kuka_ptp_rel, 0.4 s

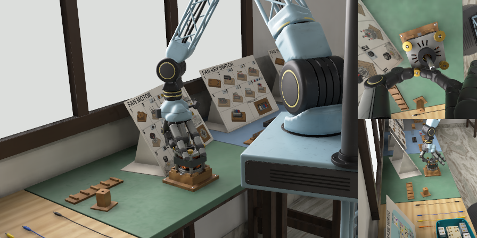R joints 49 40 28 119 -37 30 -137, 567 -245 921, 0 0 -100, -81 58 0, 11, tips 0 -19 158, 30 125 157, 0 15 162, -30 124 158. Torso joints 581. Base. Camera -184 1257 1524, 42 -86 -29, -90 -42 -6

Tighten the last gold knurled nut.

PTP_REL {A1 -4.39, A2 -1.25, A3 -5.53, A4 -0.03, A5 6.68, A6 -2.08, A7 17.96}
GRIP(0.3)
SET_thumb({thumb_x 0.0, thumb_y 4.3, thumb_z -4.7})
SET_index({index_x 0.0, index_y -6.1, index_z 4.7})
SET_middle({middle_x 0.0, middle_y -9.2, middle_z -7.2})
SET_ring({ring_x 0.0, ring_y -5.5, ring_z 5.3})
